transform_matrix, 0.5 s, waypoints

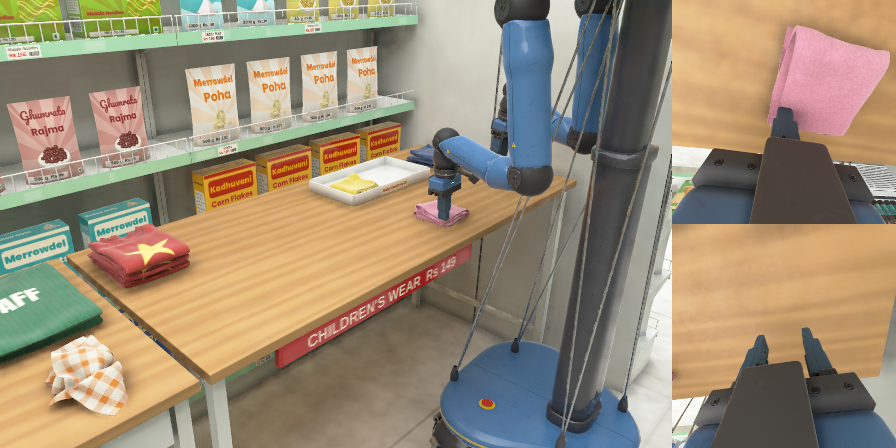R 365 -311 906, 14 0 -99, -3 -100 0, 50. L 298 121 828, 0 -5 -100, -3 -100 5, 0. Base. Camera -519 1423 1454, 64 -66 -40, -72 -69 -1
right matrix: 0.989 -0.028 0.142 0.365 -0.028 -1.000 -0.004 -0.311 0.142 0.000 -0.990 0.906; gripper: 0.050
left matrix: 1.000 -0.031 0.004 0.298 -0.030 -0.998 -0.053 0.121 0.006 0.053 -0.999 0.828; gripper: 0.000
base: 0.000 0.000 0.000

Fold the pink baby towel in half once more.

right matrix: 0.989 -0.026 0.142 0.365 -0.026 -1.000 -0.005 -0.311 0.143 0.002 -0.990 0.906
left matrix: 1.000 -0.030 0.005 0.298 -0.029 -0.998 -0.062 0.124 0.007 0.061 -0.998 0.828
